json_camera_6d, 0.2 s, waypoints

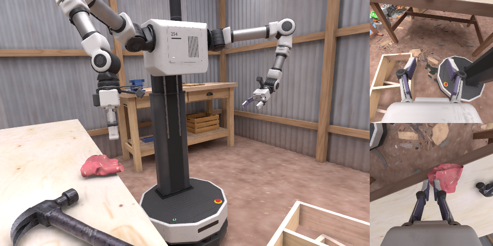R -218 35 683, 9 99 6, 22 4 -97, 10. L 342 -87 1145, -66 58 -47, -65 -13 75, 70. Camera 1035, -6 -97 -22
{"right": {"position": [-0.218, 0.035, 0.683], "rotation": [0.971, -0.098, 0.219, 0.223, 0.036, -0.974], "gripper": 0.010}, "left": {"position": [0.342, -0.087, 1.145], "rotation": [-0.376, -0.802, -0.464, -0.650, -0.129, 0.749], "gripper": 0.070}}

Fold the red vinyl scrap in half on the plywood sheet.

{"right": {"position": [-0.210, 0.034, 0.686], "rotation": [0.994, -0.070, 0.084, 0.081, -0.049, -0.995], "gripper": 0.011}, "left": {"position": [0.342, -0.087, 1.146], "rotation": [-0.377, -0.802, -0.463, -0.650, -0.127, 0.750], "gripper": 0.070}}
